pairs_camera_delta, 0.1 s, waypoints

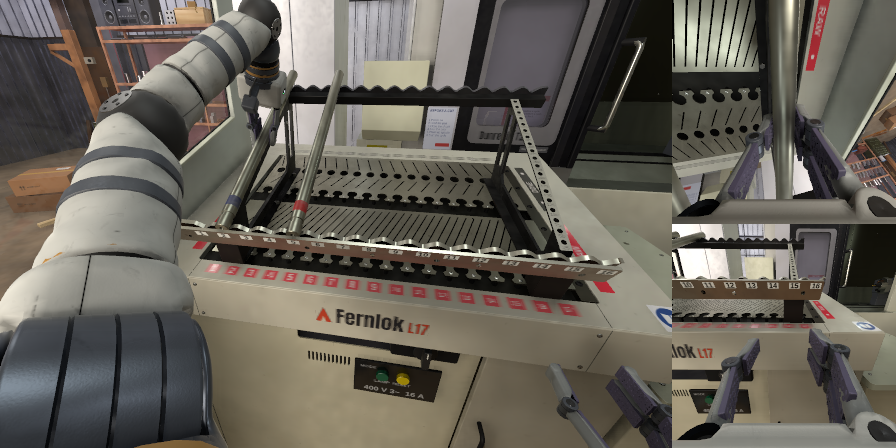R 310 195 341, 18 -46 87, 98 8 -16, 62. L -163 -202 645, -17 54 82, -97 -22 -6, 24. Camera 1232, 0 -88 -47

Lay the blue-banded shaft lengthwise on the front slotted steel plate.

R: position x=+0 y=+0 z=-1 rotation rx=+0.2 ry=+0.1 rz=-0.1 | L: position x=+1 y=-22 z=-27 rotation rx=+0.7 ry=-0.2 rz=-0.3 grip=-24
